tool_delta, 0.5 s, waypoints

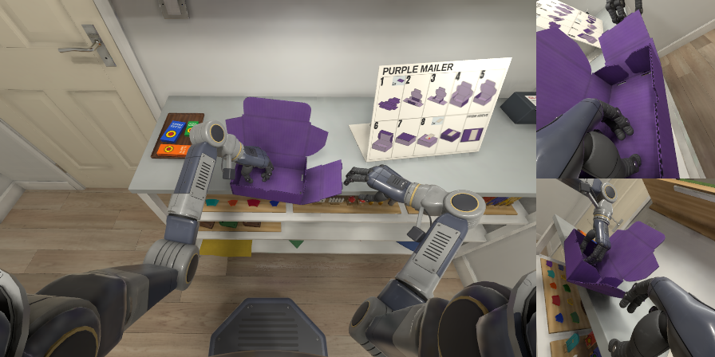R 253 550 348, -34 86 38, -66 -51 56, 47, tips 15 16 125, 24 78 125, 6 78 125, -10 40 66, -21 39 59. L -34 599 419, 0 100 0, -96 0 -27, 28, tips 17 -24 124, 23 -66 125, 6 -67 124, -10 -41 60, -21 -40 55. Base. Head 0 55. Camera 1416, 0 82 57, 100 0 0

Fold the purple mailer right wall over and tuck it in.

R504509504500500500499i501500500m500500500r500500500l500500500 L502501514501501501501t498498500i500499500m500498501r500500502l500500502 B500500500
